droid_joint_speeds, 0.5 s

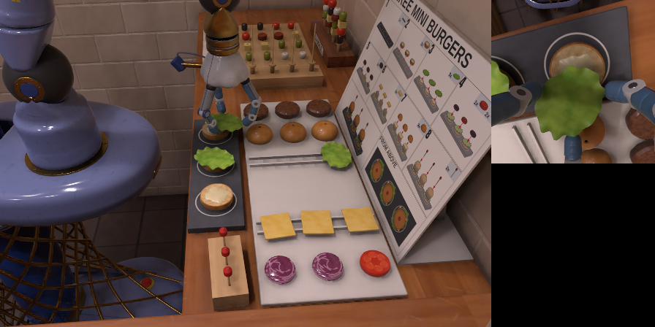R joints -10 7 5 129 -1 44 -40, 378 81 961, 1 0 -100, 57 82 0, 63, tips 0 -40 146, 35 21 147, -33 19 146. Torso joints 530. Base. Camera 494 -612 1435, -9 76 -65, 99 10 -2

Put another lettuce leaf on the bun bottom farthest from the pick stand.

[-0.02, -0.01, 0.07, 0.18, 0.01, -0.18, -0.24, 0.66, 0.000, 0.000, 0.000, 0.000, 0.000, 0.000, 0.000, 0.000, 0.000, 0.000, 0.000, 0.000, 0.000]
